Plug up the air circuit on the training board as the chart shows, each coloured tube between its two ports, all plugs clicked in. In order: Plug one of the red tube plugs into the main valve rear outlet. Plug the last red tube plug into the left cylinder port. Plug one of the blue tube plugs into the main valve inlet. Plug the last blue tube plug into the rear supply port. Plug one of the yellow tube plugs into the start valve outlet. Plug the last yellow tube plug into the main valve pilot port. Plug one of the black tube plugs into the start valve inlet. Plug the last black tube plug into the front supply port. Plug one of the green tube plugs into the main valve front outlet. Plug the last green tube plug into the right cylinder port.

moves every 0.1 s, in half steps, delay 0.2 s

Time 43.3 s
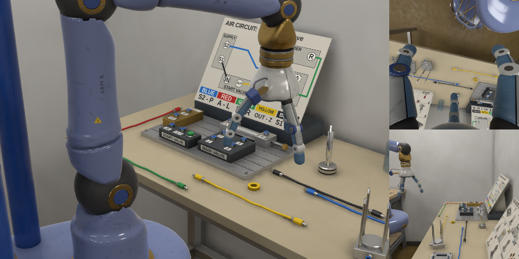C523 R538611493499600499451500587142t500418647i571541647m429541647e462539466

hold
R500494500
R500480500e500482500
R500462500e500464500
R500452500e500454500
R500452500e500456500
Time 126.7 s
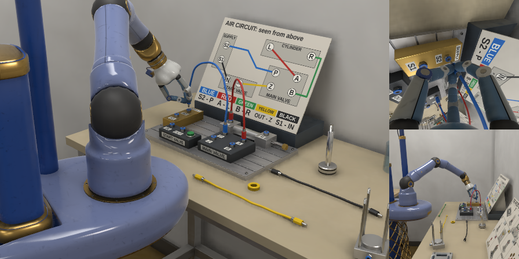C523 R495660682554583514580444523005t500492645i512503645m489502646e451574600

hold
R501502502
R501506502
R501510502
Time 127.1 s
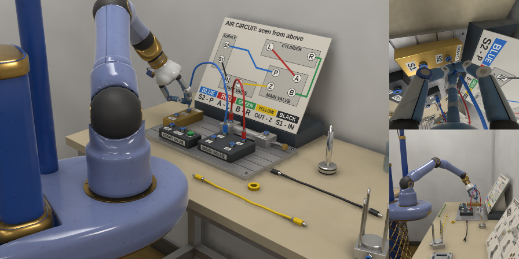C523 R495660682554583514580445523005t500492645i512503645m489502646e451574600

R500510500m521498489
R499510498
R499510498
hold
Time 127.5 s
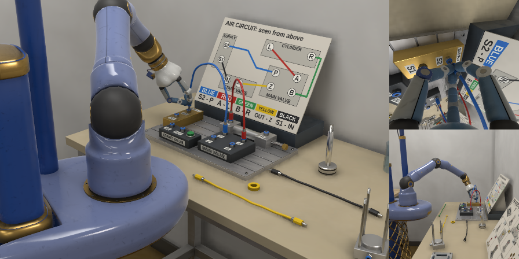C523 R495662682554583514580445523005t500492645i512503645m489502646e451575601

hold
hold
Rm520497489
hold
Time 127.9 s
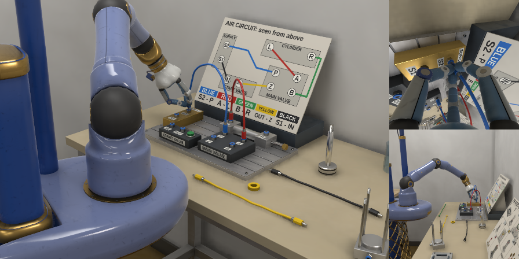C523 R495663682554583514580444523005t500492644i512503645m489503646e451576601

R502504499
R502506499
hold
hold
hold
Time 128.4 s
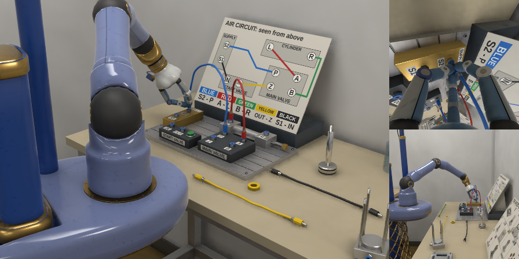C523 R495664682554583514580444523005t500492644i512503645m489503646e451576601

hold
R502508499t500504498i475494484m526494483
R502512499t500505497i473493483m527493482
R503514500i473493482m528493481
R503516500i474493483
R502518499i473493482
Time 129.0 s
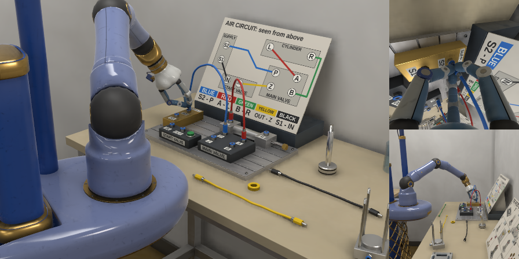C523 R495664682554583514580444523003t500493644i511503645m490502645e451576601

R502520499t500504498
R503516500t500510493i476492484m526493483
hold
hold
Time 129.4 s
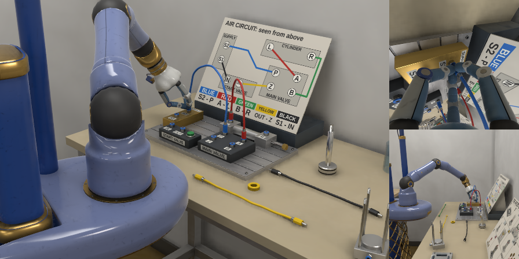C523 R494666682554583514580444523002t500494643i511504644m490502645e450577602

Rt500505497i475492484m527493483
R504510499
R503502500t500508495i476491485m526493484
R503496500
R503494500
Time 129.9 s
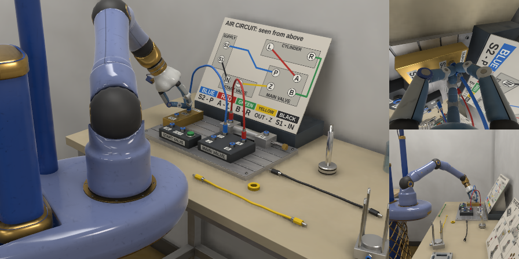C523 R494666682554583514580444523002t500495642i511504644m490502645e450577602

Rt500505497i474491483m528494482
hold
hold
R502494499t500507496m527495483
R502492499i475492483
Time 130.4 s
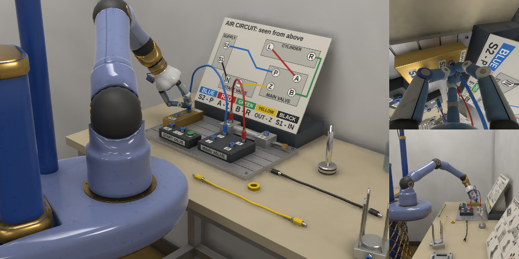C523 R495665682554583514580445523002t500495642i511502645m490501645e451577601

Rt500510494m527494482
Rt500507496i474492482m528495482
hold
Rm527495482
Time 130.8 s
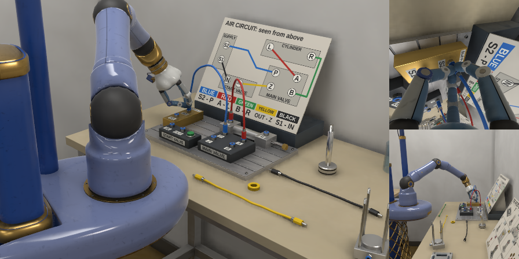C523 R495665682554583514580445523002t500495642i511502645m490501645e451576601

Rt500510494m526495483
R499504498t500507496m527496482
R499512498i473493482
R499514498m527496483
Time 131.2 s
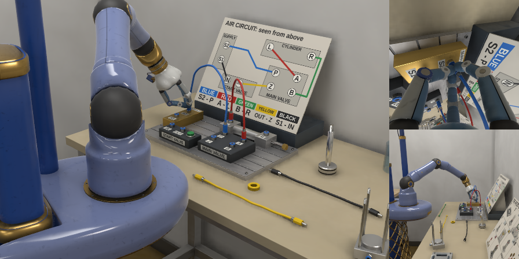C523 R495665682554583514580445523002t500495642i511502645m490501645e451576601

R502512499t500507496i482493489m520496488
R503506497t500502499i494497497m508498497
R503500497t500499500i501499500m500499500
Rt500498500i501500500m499500500
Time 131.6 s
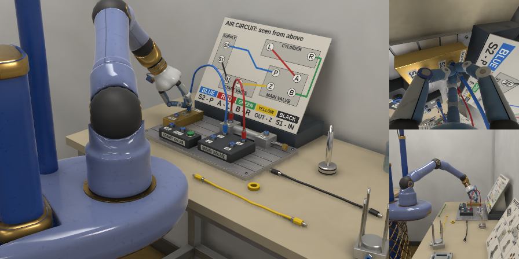C523 R494665682554583514580444523002t500495642i511503645m490502645e451577601

Rt500498500i501501500m499501500
Rt500497500i501502500m498502500
R502500499t500493501i504505500m494505500
Rt500490503i506508501m492508501
Rt500491503i507509501m494507501
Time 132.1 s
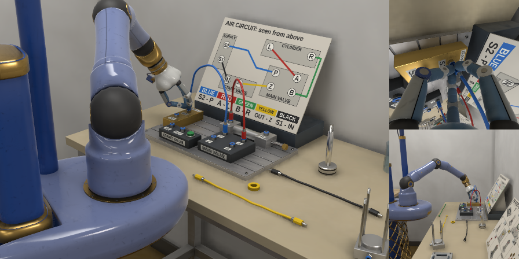C523 R495665682554583514580444523008t500491643i514503645m487502645e451576601

R500500500t500493502i503505501m497505501
Ri500501501
R497494500t500497501
R490480498
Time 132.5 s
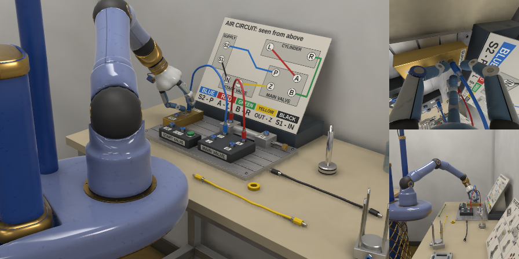C523 R495665682554583514580444523026t500481646i520511646m481510646e451576601

R481462493
R473444484498504504500m501500500
R467434465498508510500
R464432436496514520500
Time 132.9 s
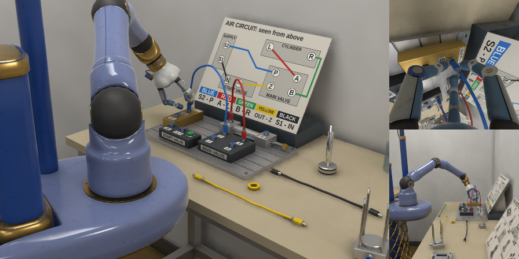C523 R492660681554583514580445523027t500479647i519511647m481510646e450571599

R463438408493520529500
R469448393493526535500
R473458386494528539500
R474464383495528541500
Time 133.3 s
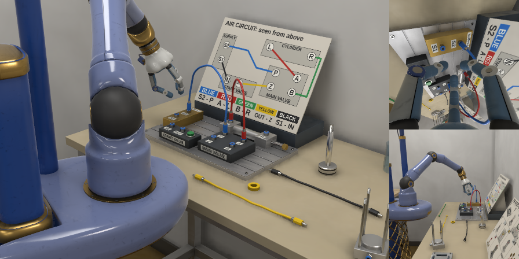C523 R485647666541591507590458515026t500479647i519510647m482510646e452554587

R482468381497528542500
R499480382498530544500
R518494382501532544500
R529506386504530544500
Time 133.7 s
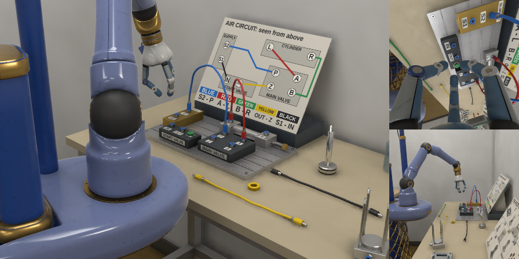C523 R480640642515599500599485497026t500479647i519510647m482510646e461539569

R537516389506530544500
R551530393508530543500
R562540397510530542500
R567544400513528539500
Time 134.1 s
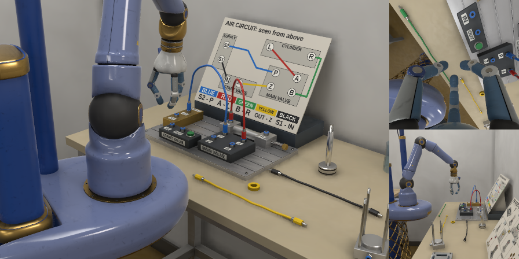C523 R485642619485599505596516476026t500479647i519510647m482510646e470532555

R570544403514528538500
R573544404516528537500
R574544405519526534500
R575548409519526531500e606546507
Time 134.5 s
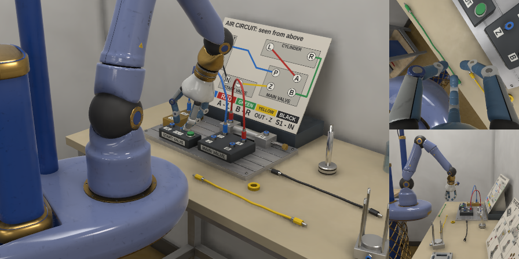C523 R499651598460590520580544460026t500479647i519510647m482510646e485535552

R570550416519524528500
R556552431519522526500
R540550445518522524500
R520548465516518518500
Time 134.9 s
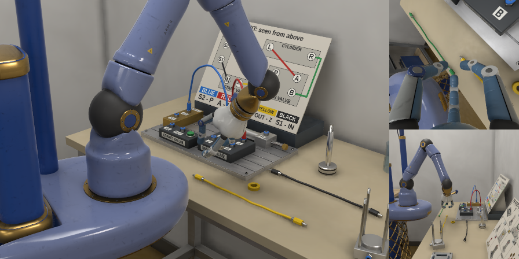C523 R514661581447575540560566455026t500479647i519510647m482510646e508546552

R504544483512514514500
R494536500509510511500
R491526505507508508500
R494512505
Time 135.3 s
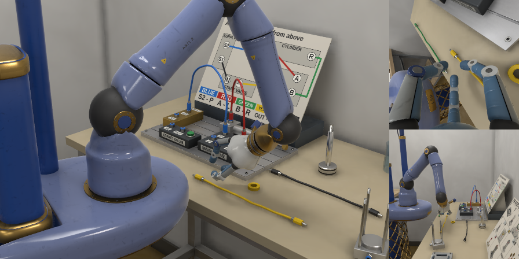C523 R517670575444563554545578457026t500479647i519510647m482510646e522557549

hold
hold
hold
R491504508
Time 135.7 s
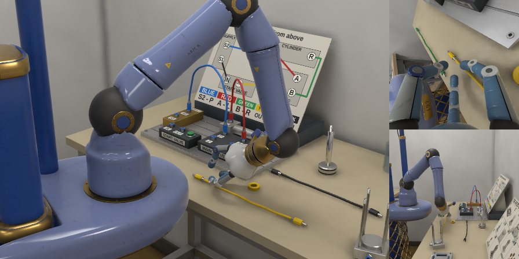C523 R516672576444560557542580457026t500479647i519510647m482510646e523559549

R482508516500498500500
R475510526
R474510531500498500500
R472512529500498500500
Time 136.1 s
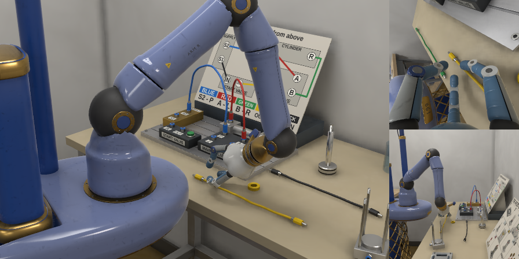C523 R514674578443560556543580458026t500479647i519510647m482510646e523559551

R474514525500496500500
R480518520
R488520513
R494520508
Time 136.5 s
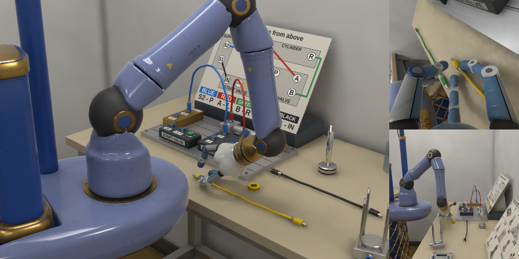C523 R508676584442560555543580459026t500479647i519510647m482510646e523561554

R497516503
R500510500
Rt500503500i498503501m501502501
Rt500505500i496502501m503502501
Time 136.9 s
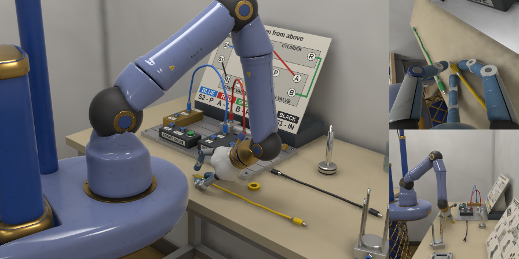C523 R507680585442560555543580459023t500479647i518506645m483506645e524563555

Rt500505500i496502501
Rt500505500i496502501m504502501
R500504500t500505500i495502501m504502501
Rt500505500i495502501m504502501
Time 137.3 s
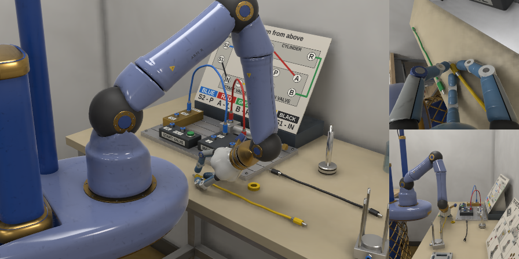C523 R507680585442560555543580459016t500484647i515504646m485505645e524563555

Rt500503500i499504501m500504501
Rt500502498i495501498m504501498
Rt500506496i490498495m510498495
Rt500510494i485495491m515495492
